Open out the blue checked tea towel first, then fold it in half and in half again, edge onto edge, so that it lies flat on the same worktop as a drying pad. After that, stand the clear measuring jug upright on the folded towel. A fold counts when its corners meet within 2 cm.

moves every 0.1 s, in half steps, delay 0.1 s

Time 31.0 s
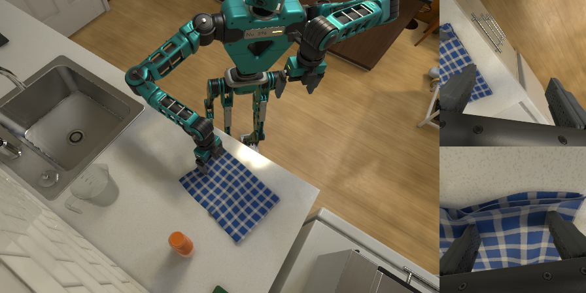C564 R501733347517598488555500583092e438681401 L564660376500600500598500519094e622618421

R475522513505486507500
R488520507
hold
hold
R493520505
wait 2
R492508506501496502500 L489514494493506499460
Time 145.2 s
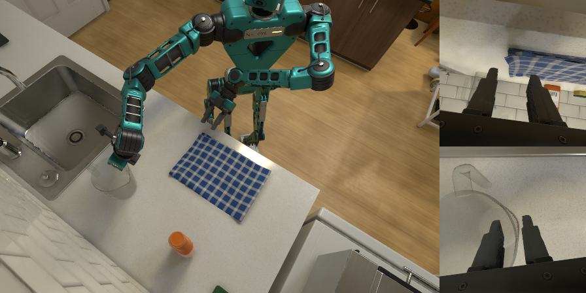C564 R424704334458590510536506593027e439675399 L497722382449559437578500437040e593665400

R513450501501494502500e496452502 Le501498502
R502462510502484506500e487468514
R488478518503476507500e474484526
R480490524506468508500
R477496527506466508500
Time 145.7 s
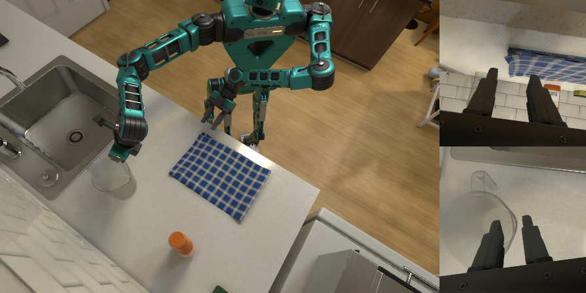C564 R425693336453588506522506597027e436664401 L497722382449558437578500437040e592664400

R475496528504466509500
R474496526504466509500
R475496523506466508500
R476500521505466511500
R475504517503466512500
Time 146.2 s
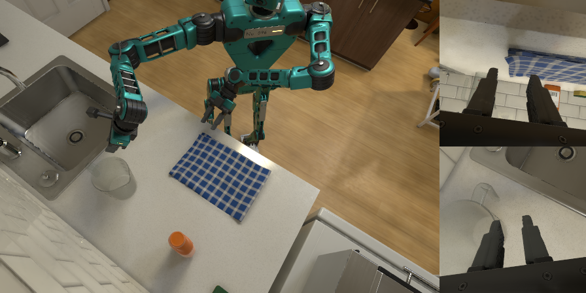C564 R418692343445583492488501599027e426665414 L497722382449559437577501437040e592664400

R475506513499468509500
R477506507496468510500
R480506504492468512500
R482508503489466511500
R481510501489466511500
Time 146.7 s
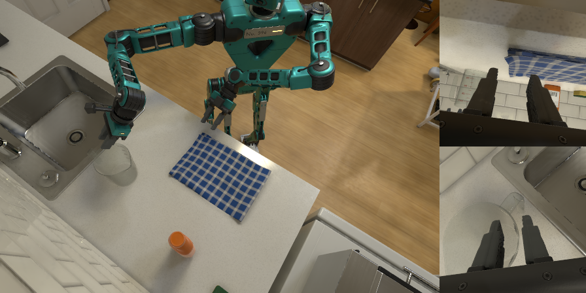C564 R412694346441577474460501592027e420666428 L497722382449559437577500437040e592664400

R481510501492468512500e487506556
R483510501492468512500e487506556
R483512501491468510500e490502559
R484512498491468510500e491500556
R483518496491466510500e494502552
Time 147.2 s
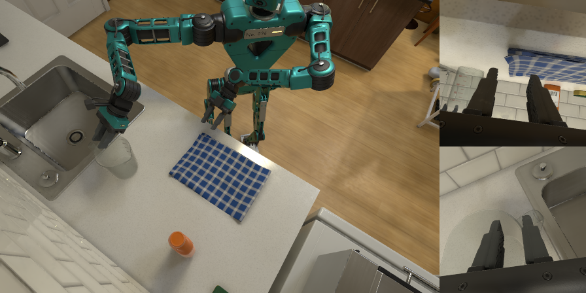C564 R407696346446565447431502572027e416667444 L497722383449558437578500437040e592665400

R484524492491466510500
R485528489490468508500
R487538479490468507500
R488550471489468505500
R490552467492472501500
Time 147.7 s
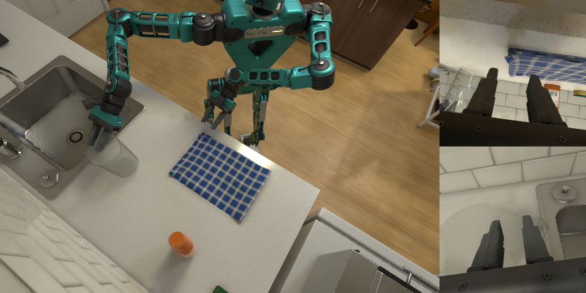C564 R403698344457553427413499550028e415666456 L497722383448558437578500437040e592665400

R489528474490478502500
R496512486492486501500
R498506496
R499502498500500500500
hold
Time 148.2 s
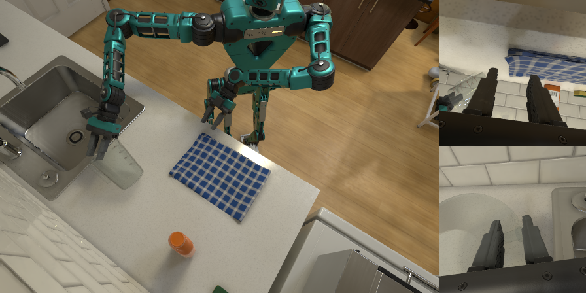C564 R401706338470548417406500534027e415666456 L497722382449559437578500437040e592665400

hold
R500496494501504502500
R500492489501506502500
R502490484502508504500
R502488480500512506500
